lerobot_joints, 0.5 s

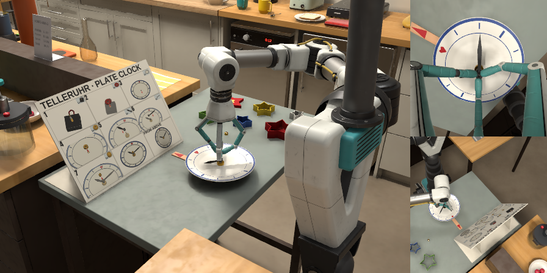R joints 88 49 -80 116 -93 96 60, 433 -137 43, 0 0 -100, -99 -11 0, 8, tips 0 -10 166, 10 5 167, -9 5 167. Torso joints 291. Camera -254 684 728, 59 -64 -49, -74 -67 -1
{"j1.pos": 87.7, "j2.pos": 48.7, "j3.pos": -80.0, "j4.pos": 116.1, "j5.pos": -92.7, "j6.pos": 96.4, "j7.pos": 60.3, "grip.pos": 5, "thumb_x.pos": 0.0, "thumb_y.pos": -9.9, "thumb_z.pos": 166.0, "index_x.pos": 10.0, "index_y.pos": 5.3, "index_z.pos": 166.8, "middle_x.pos": -9.4, "middle_y.pos": 5.1, "middle_z.pos": 166.8, "t1.pos": 291.1}

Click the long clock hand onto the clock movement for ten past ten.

{"j1.pos": 87.1, "j2.pos": 48.8, "j3.pos": -80.4, "j4.pos": 116.2, "j5.pos": -93.5, "j6.pos": 95.8, "j7.pos": 60.2, "grip.pos": 0, "thumb_x.pos": 0.0, "thumb_y.pos": -7.6, "thumb_z.pos": 165.0, "index_x.pos": 5.4, "index_y.pos": 2.8, "index_z.pos": 164.5, "middle_x.pos": -4.0, "middle_y.pos": 3.6, "middle_z.pos": 164.7, "t1.pos": 291.1}
